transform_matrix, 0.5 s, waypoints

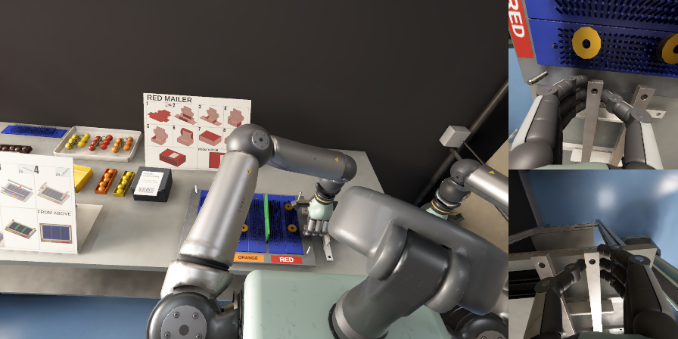R 477 -483 27, -3 0 -100, -100 0 3, 16, tips 0 -19 145, 23 15 147, 0 15 147, -23 15 147. L 482 -103 28, -4 1 -100, 100 2 -4, 17, tips 0 19 144, 23 -15 147, 0 -15 146, -23 -16 146. Base. Camera -81 181 806, 73 -8 -68, 0 -99 11
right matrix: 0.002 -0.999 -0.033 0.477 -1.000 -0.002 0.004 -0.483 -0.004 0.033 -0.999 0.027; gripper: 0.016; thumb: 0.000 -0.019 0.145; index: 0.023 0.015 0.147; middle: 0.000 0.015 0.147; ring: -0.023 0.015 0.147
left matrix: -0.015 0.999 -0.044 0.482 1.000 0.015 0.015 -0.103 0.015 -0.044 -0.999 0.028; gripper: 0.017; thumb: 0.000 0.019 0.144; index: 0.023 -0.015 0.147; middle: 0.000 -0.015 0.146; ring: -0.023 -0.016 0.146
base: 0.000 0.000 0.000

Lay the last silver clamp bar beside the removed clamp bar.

right matrix: 0.004 -0.999 -0.031 0.477 -1.000 -0.004 0.008 -0.483 -0.008 0.031 -0.999 0.028; gripper: 0.002; thumb: 0.000 0.000 0.137; index: 0.023 0.004 0.143; middle: 0.000 0.006 0.143; ring: -0.023 0.006 0.143
left matrix: -0.015 0.999 -0.044 0.482 1.000 0.016 0.014 -0.104 0.015 -0.044 -0.999 0.029; gripper: 0.002; thumb: 0.000 0.000 0.136; index: 0.023 -0.004 0.143; middle: 0.000 -0.006 0.143; ring: -0.023 -0.006 0.143
